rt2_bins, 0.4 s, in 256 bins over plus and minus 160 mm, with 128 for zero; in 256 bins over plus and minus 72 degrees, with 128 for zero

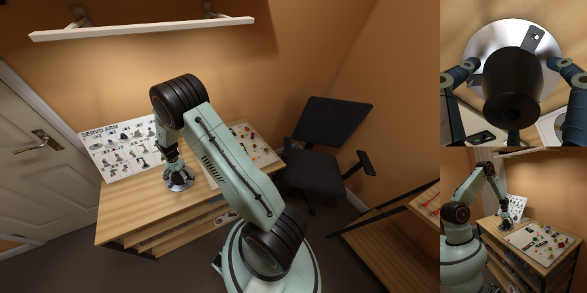R 483 -14 834, -1 1 -100, 100 -1 -1, 108, tips 0 -62 147, 54 31 147, -54 31 147. Base. Head -48 48. Camera 23 151 1553, 45 -50 -74, -74 -67 0

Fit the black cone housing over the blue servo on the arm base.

0 127 125 155 128 128 127 117 128 137 128 117 121 128 139 121 128 128 128 128 128 128
